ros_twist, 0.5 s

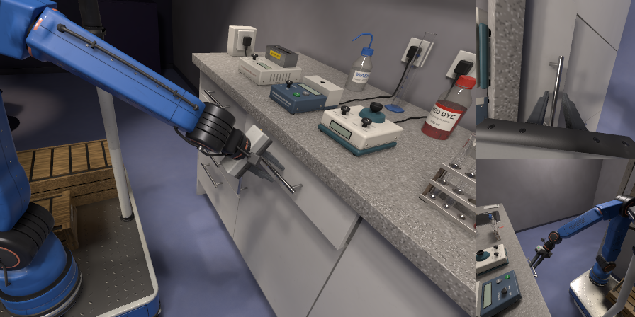R 471 607 793, -1 76 -65, 0 -65 -76, 34. Camera 933 194 1253, -69 43 -58, 45 88 11

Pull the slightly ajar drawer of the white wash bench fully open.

twist: {linear: {x: 0.001, y: -0.036, z: -0.001}, angular: {x: 0.00, y: 0.00, z: 0.00}}
gripper: {position: 0.000}
